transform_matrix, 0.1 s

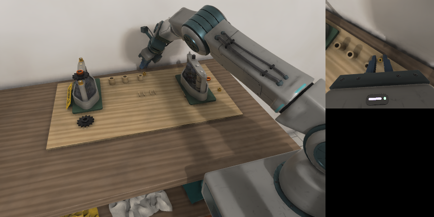R 828 230 63, 45 32 -84, 58 -81 0, 19. Base. Camera -132 403 613, 74 -20 -64, -27 -96 -1
matrix: 0.681 0.580 0.448 0.828 0.485 -0.815 0.318 0.230 0.549 0.000 -0.836 0.063; gripper: 0.019
base: 0.000 0.000 0.000

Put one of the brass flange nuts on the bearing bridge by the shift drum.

matrix: 0.697 0.580 0.422 0.828 0.498 -0.815 0.297 0.230 0.516 0.003 -0.856 0.067
